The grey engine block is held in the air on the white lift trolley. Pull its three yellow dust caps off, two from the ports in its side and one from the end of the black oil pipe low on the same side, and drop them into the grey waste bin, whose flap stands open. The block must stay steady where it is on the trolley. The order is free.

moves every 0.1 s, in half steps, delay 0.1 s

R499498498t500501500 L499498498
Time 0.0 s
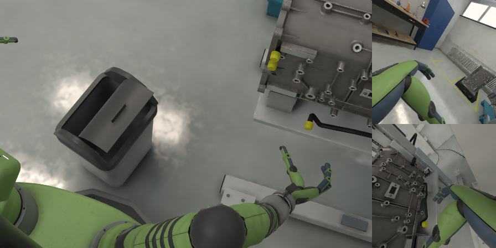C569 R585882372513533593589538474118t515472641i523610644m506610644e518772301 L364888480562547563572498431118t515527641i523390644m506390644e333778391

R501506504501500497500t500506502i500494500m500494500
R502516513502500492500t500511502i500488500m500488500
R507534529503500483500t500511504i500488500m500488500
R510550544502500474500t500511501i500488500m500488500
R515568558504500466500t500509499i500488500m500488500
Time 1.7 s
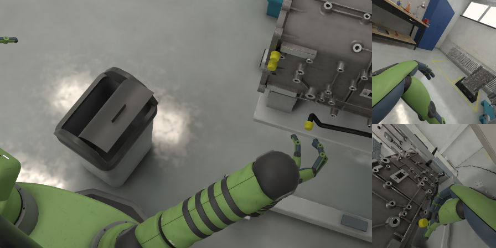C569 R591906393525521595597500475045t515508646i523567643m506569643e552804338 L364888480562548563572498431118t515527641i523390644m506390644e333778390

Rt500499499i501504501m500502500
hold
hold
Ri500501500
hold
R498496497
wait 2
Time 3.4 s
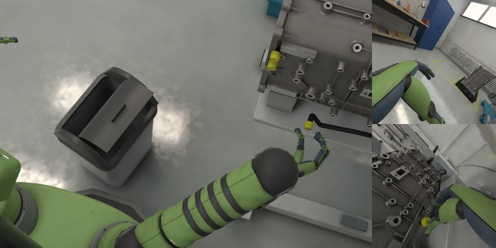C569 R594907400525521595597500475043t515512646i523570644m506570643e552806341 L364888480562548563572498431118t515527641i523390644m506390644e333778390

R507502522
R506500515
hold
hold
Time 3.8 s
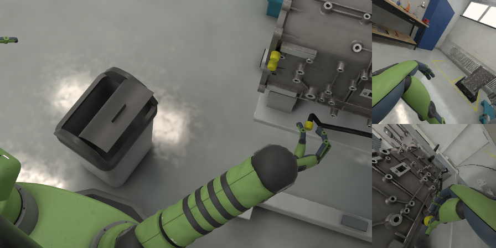C569 R595907404525521595597500475043t515512646i523570644m506570643e551807343 L364888480562548563572498431118t515527641i523390644m506390644e333778390

hold
hold
R500500500t499505500i500495500m500495500
R499500503
Rt500501500i500495500m500495500
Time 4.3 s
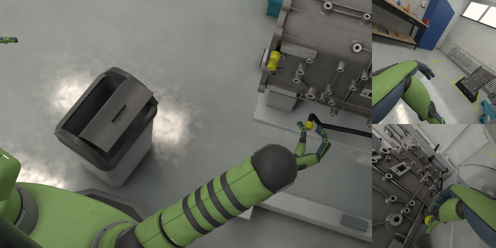C569 R595908405525521595597500475038t515515646i523567644m506567643e551807343 L364888480562548563572498431118t515527641i523390644m506390644e333778390

Rt500499500i500495500m500495500
Ri500495500m500495500
Ri500495500m500495500
Ri500495500m500495500
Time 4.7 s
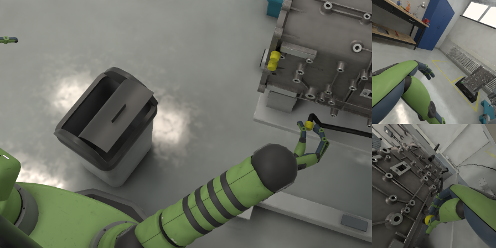C569 R595908405525521595597500475032t515514646i523561644m506561643e551807343 L364888480562548563572498431118t515527641i523390644m506390644e333778390

Ri500495500m500495500
Ri500495500m500495500
Ri499500500m500495500
Rm500495500
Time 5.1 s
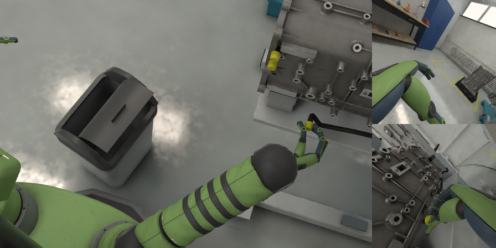C569 R595908405525521595597500475027t515514646i524557644m506555644e551807343 L364888480562548563572498431118t515527641i523390644m506390644e333778390

Rt500505500i499495498m500499499
Rt500516501i499488496m500497498
Rt501523501i498485495m500494497
Rm500494497
Rt501524500i497485494m500493496
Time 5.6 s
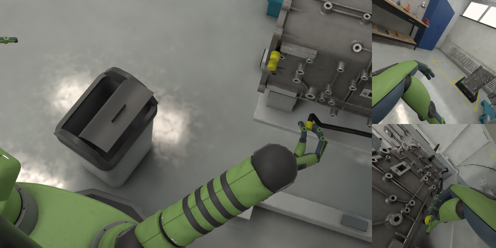C569 R595908405525521595597500475023t515517647i524555644m506554644e551807343 L364888480562548563572498431118t515527641i523390644m506390644e333778390

Rt501526500i497483493m499492496
Rt501527499i497482492m499491495
hold
Rt502526499
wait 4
R501500497
R499500496
R499500491
R497500488
R495500482
R492500474
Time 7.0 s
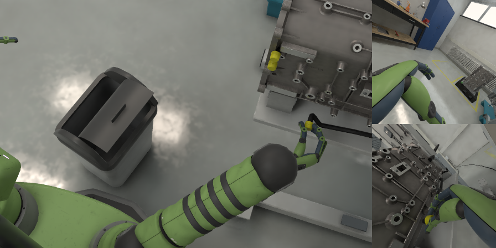C569 R595908405525521595597500474021t515519647i525555644m505554643e551807343 L364888480562548563572498431118t515527641i523390644m506390644e333778390

R488498465
R483498461
R486496461
R489498469
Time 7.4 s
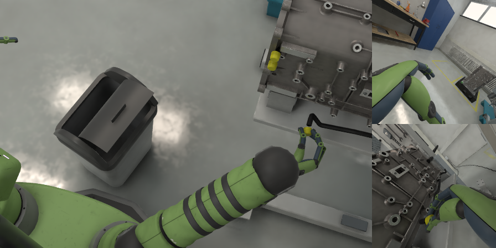C569 R593908400525521595597500475018t515521648i525555644m505554644e552806341 L364888480562548563572498431118t515527641i523390644m506390644e333778390

R494498480
Rt503522499i495482492
hold
hold
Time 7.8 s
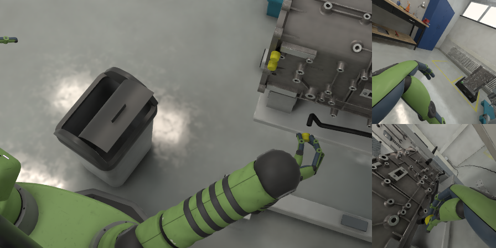C569 R592908396525521595597500475019t515521648i524555644m505554644e553806339 L364888480562548563572498431118t515527641i523390644m506390644e333778390

R485504506
R467510512500498500500
R441518523497496499500
R421524529e496526548
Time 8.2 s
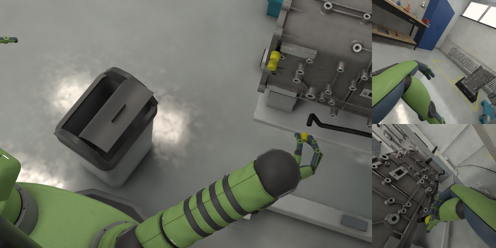C569 R590908396525521595597500475019t515521647i523555644m505554644e553807340 L364888480562548563572498431118t515527641i523390644m506390644e333778390

R399530537496494498500e494536562
R385536544497494499500
R377538547494492499500
R373536547494492499500
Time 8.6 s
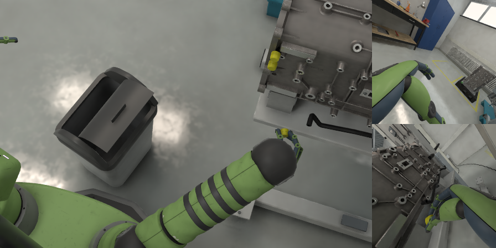C569 R575913402522523595597499478019t515521647i523555644m505554644e552812349 L364888480562548563572498431118t515527641i523390644m506390644e333778390

R371534548492490498500
R371530548492488498500
R373528552490486500500
R373526552490486500500
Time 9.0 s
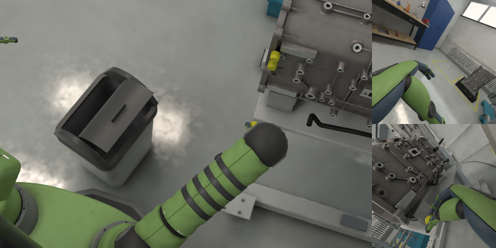C569 R554920410517527595598497483019t515521647i523555644m505554644e549821362 L364888480562548563572498431118t515527641i523390644m506390644e333778390

R374522553487484499500
R373520552486482497500
R374514553486478497500e437510567
R376512555484476498500
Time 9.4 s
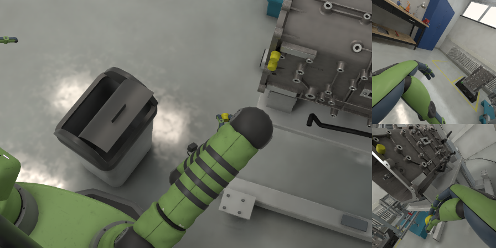C569 R532924419509533594600496492019t515521647i523555644m505554644e541826374 L364888480562548563572498431118t515527641i523390644m506390644e333778390

R375508558482476498500
R377506557482476498500
R374504556481474496500
R373502555480474499500
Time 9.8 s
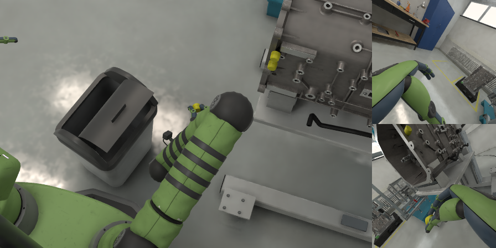C569 R511927428498542590600494505019t515521647i523555644m505554644e530826384 L364888480562548563572498431118t515527641i523390644m506390644e333778390

R374502556479472497500
R373502555480474499500
R373504555481472496500
R371506556482474498500
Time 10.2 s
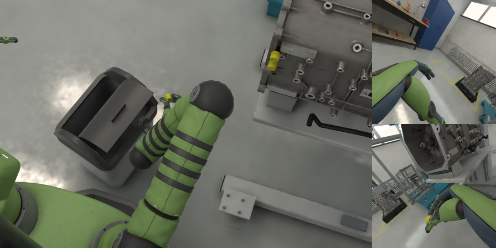C569 R489928438485553584598494521019t515521647i523555644m505554644e518822389 L364889480562548563572498431118t515527641i523390644m506390644e333778390

R372514553482474498500
R371522548482476498500
R371530541482478498500
R372536536484480498500
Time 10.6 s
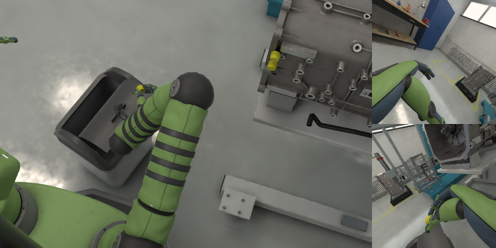C569 R467931446474562575593496536019t515521647i523555644m505554644e506821394 L364889480562548563572498431118t515527641i523390644m506390644e333778390

R372546529487484499500
R375556522490486500500t501522499m501491496
R382562515492488498500e424566537
R392564508493490500500
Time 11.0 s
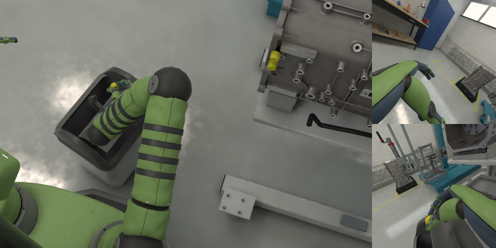C569 R445939452468568566589498545019t515521647i523555644m505554644e493827400 L364889480562548563572498431118t515527641i523390644m506390644e333778390

R410560503494492499500
R428552500
R446540498497496499500
R460530498
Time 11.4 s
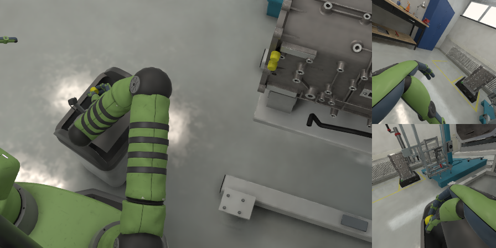C569 R428949453465570562587499549019t514521647i523555644m506555644e481837405 L364889480562548563572498431118t515527641i523390644m506390644e333778390

R474518498
hold
hold
hold
